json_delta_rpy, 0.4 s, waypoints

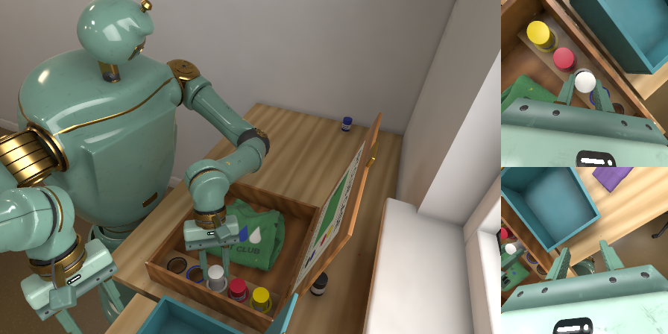R 447 -345 163, 23 -5 -97, -22 -97 0, 55. L 517 -130 67, 26 -29 -92, -74 -67 0, 33. Base. Camera 778 -419 672, -40 67 -63, 85 53 1

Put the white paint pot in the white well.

{"left": {"position": {"x": 0.9, "y": 0.0, "z": -9.9}, "grip": 0.00}, "base": {"forward": 0.0, "left": -0.1, "turn_left": 0.0}}
